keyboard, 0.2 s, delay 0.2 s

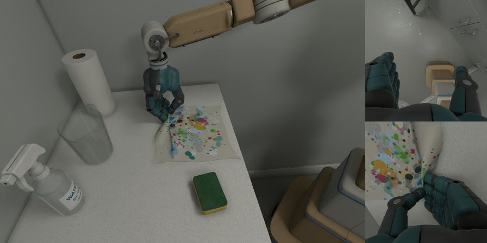R -88 481 567, 1 100 2, -100 1 5, 0, tips 0 -14 180, 43 6 183, 14 6 184, -14 6 184, -43 6 183. L 479 428 -275, 0 100 0, -75 0 66, 156, tips 0 97 180, 43 -93 183, 14 -93 183, -14 -93 183, -43 -93 183. Camera 516, -4 70 72, 100 6 0

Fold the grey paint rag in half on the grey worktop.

R> d18 r16 s1 i2 q1 l1 L> d1
